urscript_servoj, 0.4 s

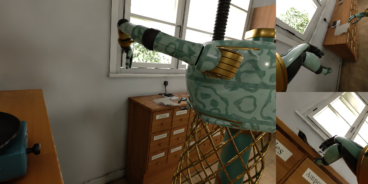R joints 117 136 -18 84 -97 93 -13, 118 -436 766, 68 -51 -53, 42 -32 85, 34, tips 13 16 104, 18 63 105, 4 63 105. L joints 105 -7 102 40 113 77 146, 431 -104 1035, 0 1 -100, -9 100 1, 46, tips 13 -9 105, 17 -69 105, 3 -69 105. Torso joints 647. Camera 217 682 1088, 19 -96 -22, -98 -21 7
servoj([2.0337, 2.3730, -0.3158, 1.4716, -1.6951, 1.6200, -0.2195]) # right
rq_move(148) # right
set_thumb([0.013, 0.016, 0.104]) # right
set_index([0.018, 0.063, 0.105]) # right
set_middle([0.004, 0.063, 0.105]) # right
servoj([1.8322, -0.1303, 1.7845, 0.7000, 1.9690, 1.3501, 2.5399]) # left
rq_move(108) # left
set_thumb([0.013, -0.009, 0.105]) # left
set_index([0.017, -0.069, 0.105]) # left
set_middle([0.003, -0.069, 0.105]) # left
set_torso([0.647])

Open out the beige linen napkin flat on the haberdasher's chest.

servoj([2.0894, 2.3450, -0.3161, 1.4274, -1.6595, 1.5750, -0.2075]) # right
servoj([1.8334, -0.1273, 1.7851, 0.7053, 1.9694, 1.3504, 2.5428]) # left
set_thumb([0.013, -0.010, 0.105]) # left
set_index([0.017, -0.068, 0.105]) # left
set_middle([0.003, -0.069, 0.106]) # left
